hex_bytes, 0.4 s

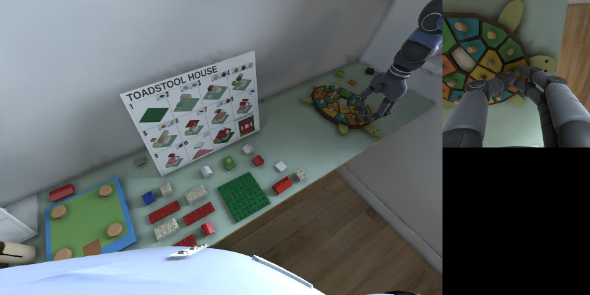R 568 559 554, 0 100 -1, 40 -1 -92, 0, tips 0 -12 177, 15 14 179, -15 5 176. Base. Camera 612, 0 82 58, 100 1 0

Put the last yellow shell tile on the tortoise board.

7FD801822800800800FFF800800800800800800800800800800800800
